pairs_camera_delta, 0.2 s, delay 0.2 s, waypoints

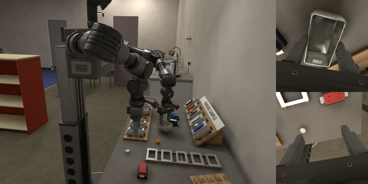R -6 171 862, -2 96 29, -13 29 -95, 70. L 181 203 1249, -2 96 29, -82 14 -55, 53. Base. Camera 619, 2 -96 -29

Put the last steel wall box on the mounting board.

R: position x=-1 y=-1 z=+1 rotation rx=-0.4 ry=+0.5 rz=+0.2 | L: position x=-46 y=-63 z=+23 rotation rx=-1.4 ry=-15.1 rz=-5.0 grip=-11 | base forward=+0 left=+0 turn_left=+0.0
